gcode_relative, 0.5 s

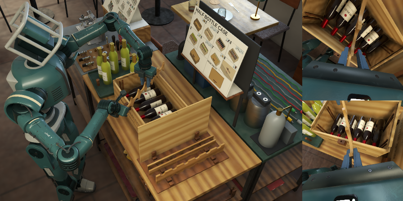R 434 22 243, 25 65 -72, 93 -37 0, 8. L 507 200 269, 0 0 -100, 93 -36 0, 26. Base. Camera 753 -1087 1483, -12 69 -72, 99 16 0

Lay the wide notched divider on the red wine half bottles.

T1 G91 G1 X0.0 Y0.0 Z0.0 A0.0 B0.0 C0.0 S0.0
T2 G91 G1 X0.0 Y-0.1 Z-3.2 A0.0 B0.0 C0.0 S0.2
